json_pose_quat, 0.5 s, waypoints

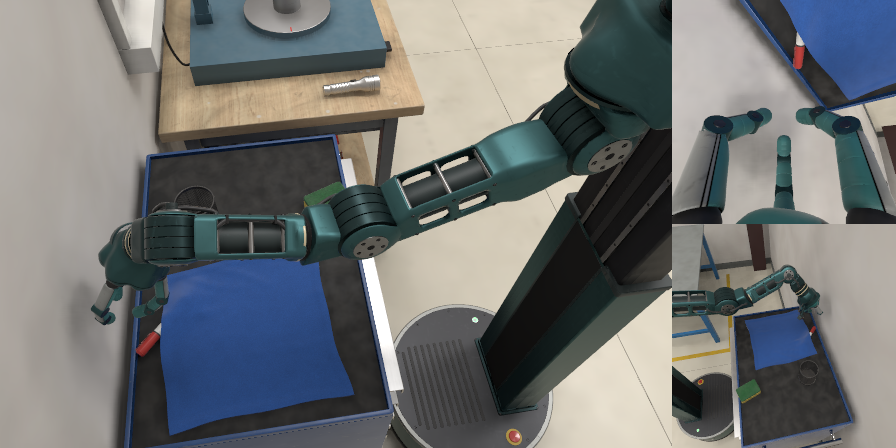R 790 52 180, 45 19 -87, -38 92 0, 34, tips 0 -26 153, 22 13 153, -22 13 152. Camera 508 458 927, -9 -56 -82, -99 15 0
{"arm": {"position": [0.790, 0.052, 0.180], "rotation": [0.247, -0.189, 0.949, 0.049], "gripper": 0.034, "thumb": [0.000, -0.026, 0.153], "index": [0.022, 0.013, 0.153], "middle": [-0.022, 0.013, 0.152]}}

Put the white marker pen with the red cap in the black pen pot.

{"arm": {"position": [0.795, 0.052, 0.054], "rotation": [0.244, -0.193, 0.949, 0.051], "gripper": 0.035, "thumb": [0.000, -0.025, 0.153], "middle": [-0.022, 0.013, 0.153]}}
